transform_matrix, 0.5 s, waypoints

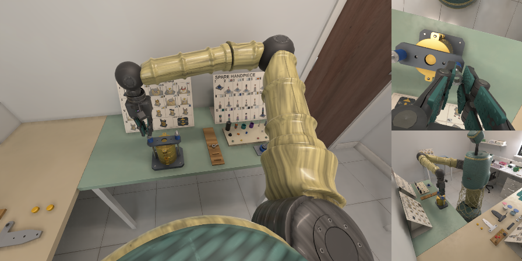R 623 -134 1002, 0 -1 -100, 48 88 0, 15. Base. Head -33 44. Camera 119 -46 1449, 60 -40 -70, -55 -83 0
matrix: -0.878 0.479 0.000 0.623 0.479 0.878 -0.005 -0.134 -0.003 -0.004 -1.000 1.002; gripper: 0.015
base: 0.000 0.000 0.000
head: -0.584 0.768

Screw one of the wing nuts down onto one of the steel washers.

matrix: -0.878 0.479 0.000 0.623 0.479 0.878 -0.005 -0.136 -0.003 -0.004 -1.000 1.002; gripper: 0.000
base: 0.000 0.000 -0.001
head: -0.581 0.768
